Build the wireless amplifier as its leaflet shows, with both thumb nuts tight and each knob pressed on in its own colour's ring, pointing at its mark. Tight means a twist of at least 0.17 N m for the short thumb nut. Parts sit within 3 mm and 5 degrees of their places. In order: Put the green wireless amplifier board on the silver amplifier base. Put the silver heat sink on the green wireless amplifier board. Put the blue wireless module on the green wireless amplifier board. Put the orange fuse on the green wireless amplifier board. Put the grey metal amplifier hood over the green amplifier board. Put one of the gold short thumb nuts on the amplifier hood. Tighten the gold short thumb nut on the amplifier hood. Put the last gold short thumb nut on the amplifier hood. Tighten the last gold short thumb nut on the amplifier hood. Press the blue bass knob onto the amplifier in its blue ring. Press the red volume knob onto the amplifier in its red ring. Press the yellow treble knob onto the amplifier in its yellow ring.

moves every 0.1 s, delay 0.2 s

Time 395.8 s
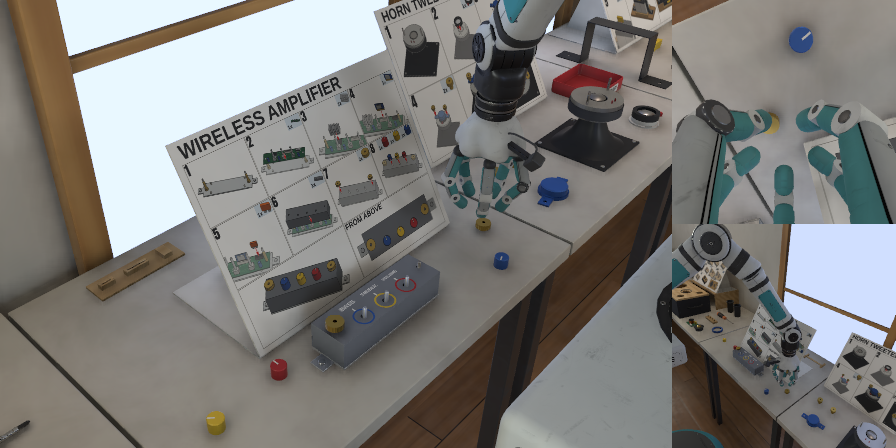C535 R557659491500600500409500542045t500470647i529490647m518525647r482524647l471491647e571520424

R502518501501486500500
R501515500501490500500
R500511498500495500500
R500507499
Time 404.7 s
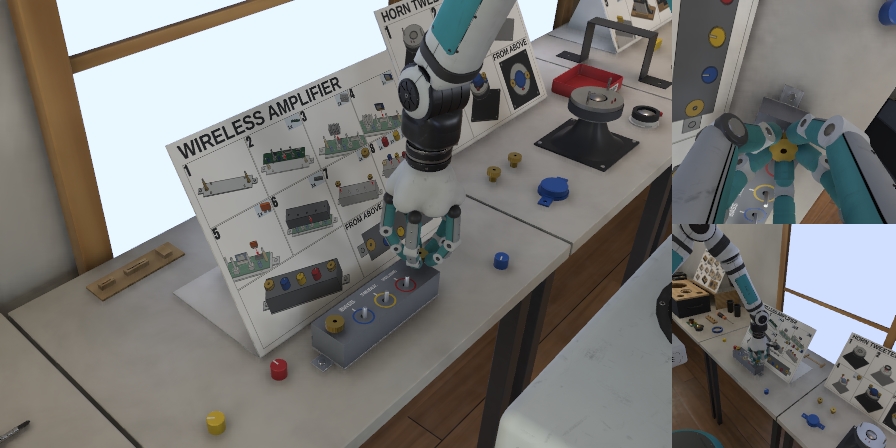C535 R529658454500600500525500403019t500483646i516495646m510514646r490515646l483494646e556509407

hold
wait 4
R502500500
hold
R501500499
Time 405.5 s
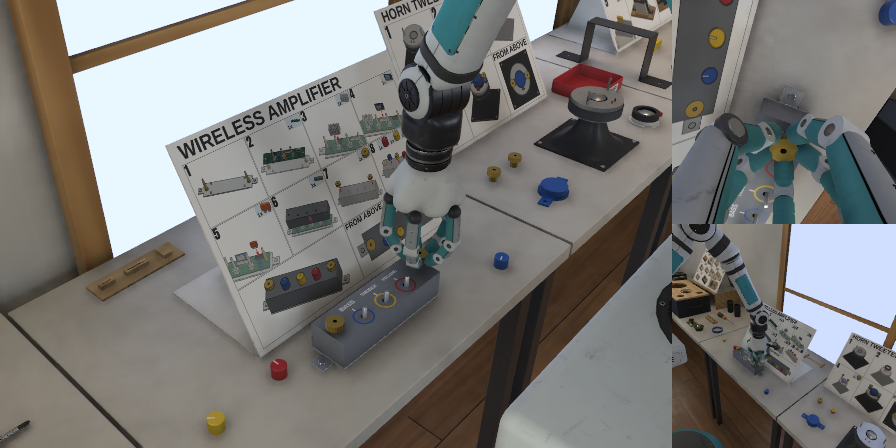C535 R529658454500600500524500403019t500483646i516495646m510514646r489515646l483494646e556509407

R501501499l518509488
hold
R501501500
hold
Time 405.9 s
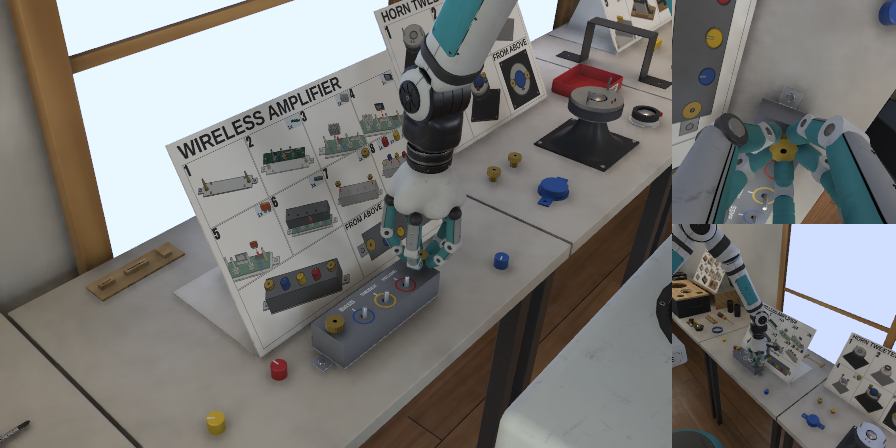C535 R529658454500600500524500403019t500483646i516495646m510514646r489515646l483494646e556509407

R501501500
R501501500
R500501500
R500501499
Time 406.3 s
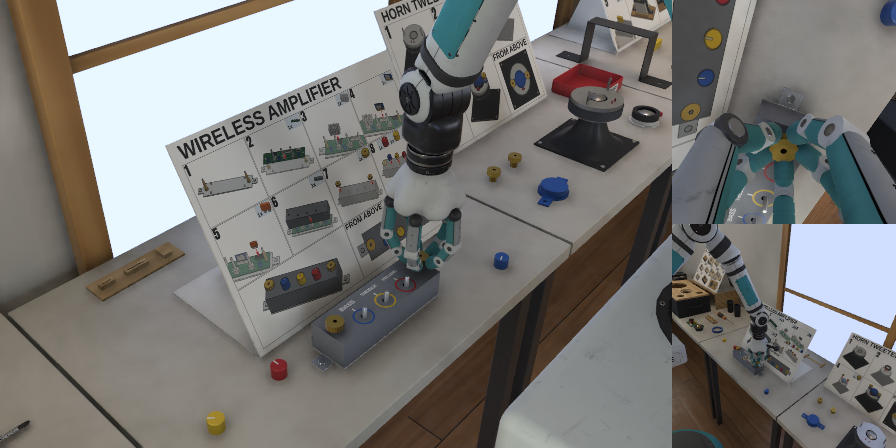C535 R529659454500600500524500403019t500483646i516495646m510514646r489515646l483494646e556509408

hold
R501500500
R501500500
hold
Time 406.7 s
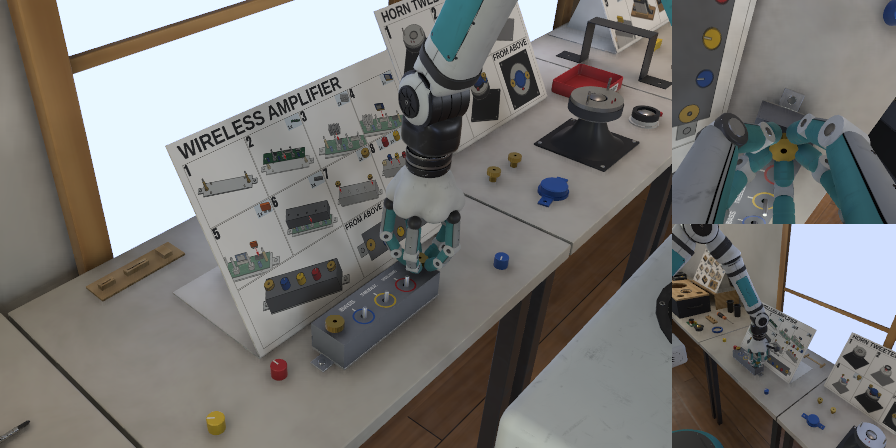C535 R529660454500600500524500403019t500483646i516495646m510514646r489515646l483494646e556510408

hold
R501500499500505500500
R501501499500512500500
R501501499500519500500
R501500499500525500500
R501500499500536500500
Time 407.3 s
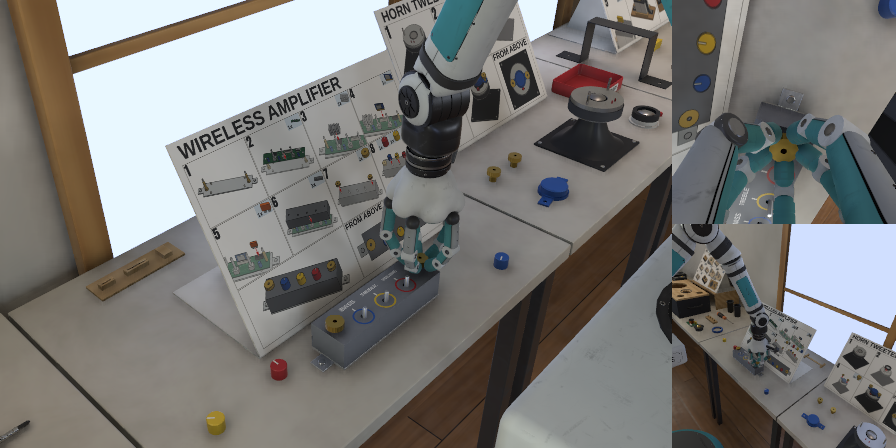C535 R529660454500600500516500401019t500483646i516495646m511514646r490515646l483495646e556510408

R501501499500546500500
R501500500500550500500
R501500500500550500500
R501500500501550500500
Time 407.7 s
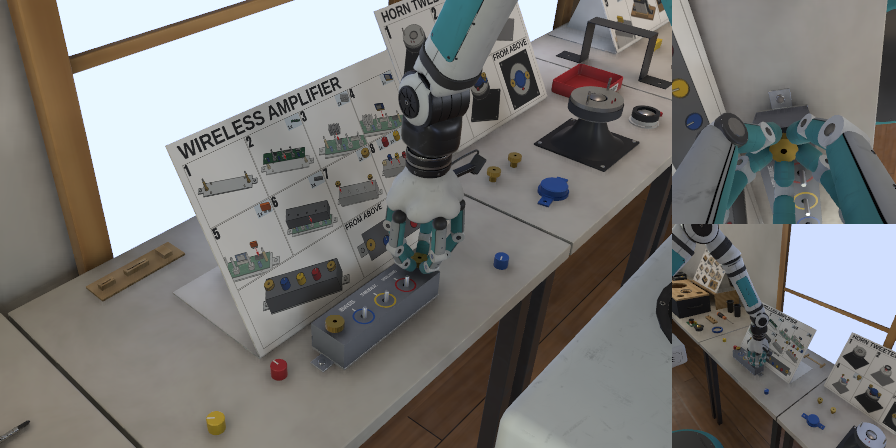C535 R529660454500600500472500404019t500483646i516495646m511514646r490515646l483495646e556510408

R501500500501550501500i484505491m488485490l518507489
R501500500500550501500
R501500500500550500500
R501500500500550500500
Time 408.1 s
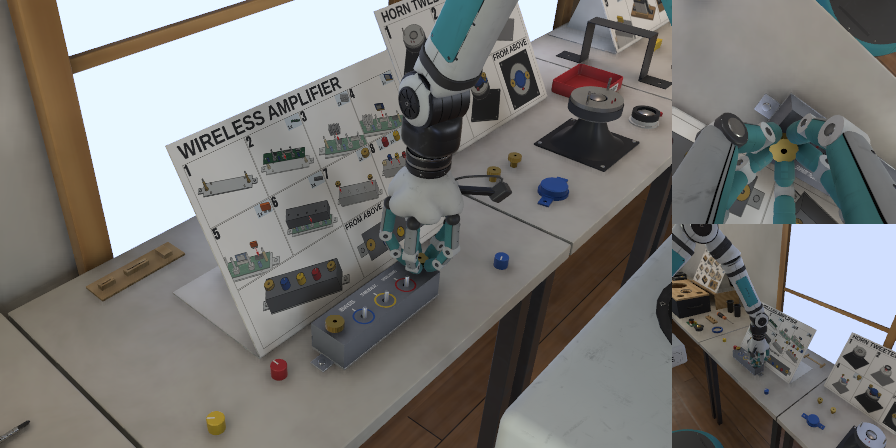C535 R529660454500600501409500459019t500483646i516495646m511514646r490515646l483495646e556510408

R501500500500550501500
R501500500500550501500
R501500500500551500500
R501500500500551500500
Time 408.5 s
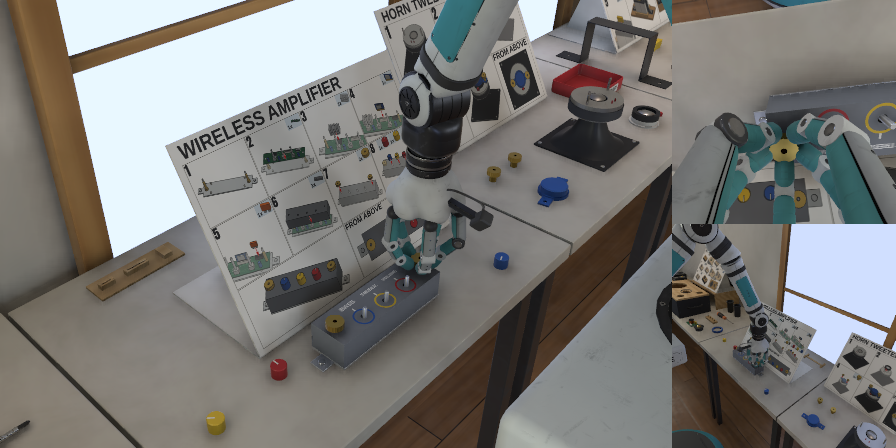C535 R529660454500600501406500534019t500483646i516495646m510514647r490515646l483495646e556510408

R502500500500550500500
R502500500500550500500
R502500500500550501500
R502500500500550501500i483506490m488485488
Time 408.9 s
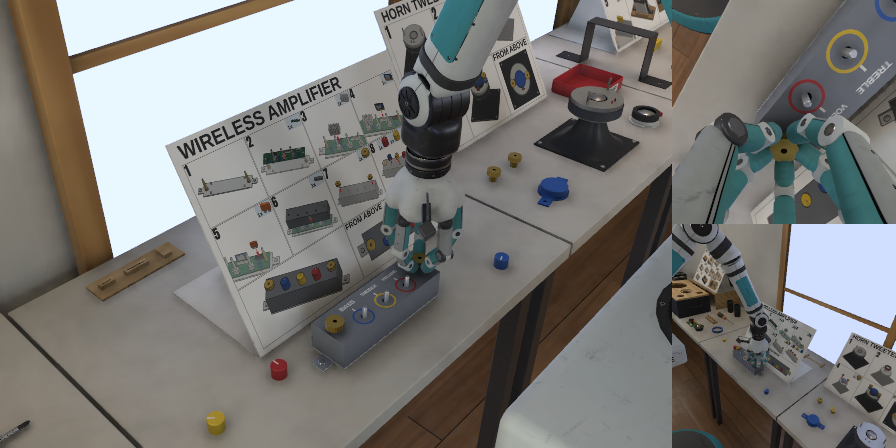C535 R529660454500600501449500586019t500483646i517495646m510514647r490515646l483495646e556510408

R502500500500550500500
R502500500500550500500
R502500500500550500500
R502500500500550500500
